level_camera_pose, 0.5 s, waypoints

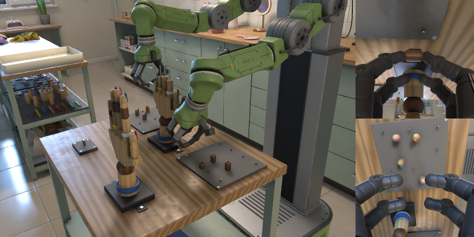R -115 350 1101, 1 100 -1, 86 0 51, 26, tips 19 -22 131, 18 21 131, -18 20 131, -18 -20 130. L -6 435 833, -27 88 39, -83 0 -56, 21, tips 19 16 146, 18 -20 146, -18 -14 145, -18 14 145. Base. Camera 1269, -2 40 91, 100 5 0
R471588525501600499586500551026t500500500i500500500m500500500r500500500 L498609458473588539417500444021t500500500i500500500m500500500r500500500 B500500500

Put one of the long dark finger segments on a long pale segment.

R471587525501600499586500551027t500500499 L512609458467594509474500403006t500496499i500504499r500499500
